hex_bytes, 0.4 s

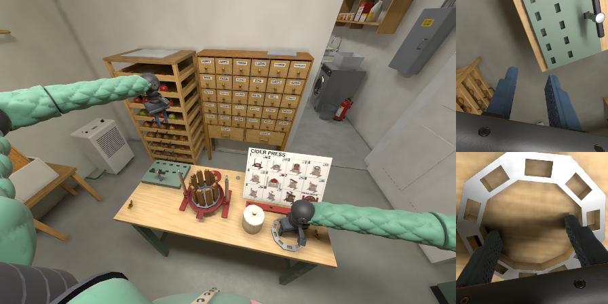R 292 780 286, 0 100 0, -99 0 -13, 72. L -367 448 747, 0 100 0, -71 0 -70, 32. Camera 800, 0 67 74, 100 0 0

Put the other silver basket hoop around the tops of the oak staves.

8017FD8208028078002E9807803800800800800B57
